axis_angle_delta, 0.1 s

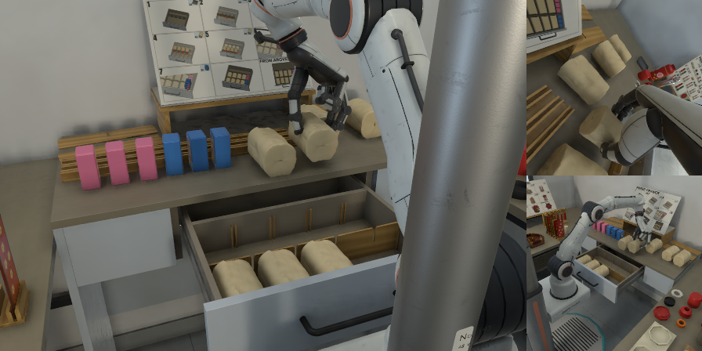R 663 -108 218, -27 18 -95, 0 -98 -19, 56, tips 22 27 177, 34 104 178, 9 105 178, -14 59 83, -31 58 75. Base. Camera -231 335 583, 85 -30 -44, -34 -94 -1

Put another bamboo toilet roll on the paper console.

position: 0.3 0.1 -0.8; rotation: 0.14 -0.99 -0.07 0.4; gripper: 4.1; thumb: 0.0 0.6 -0.1; index: 0.0 -0.3 0.0; middle: 0.0 -0.3 -0.1; ring: 0.0 0.1 0.0; little: 0.1 0.0 0.1
base: 0.0 0.0 0.0
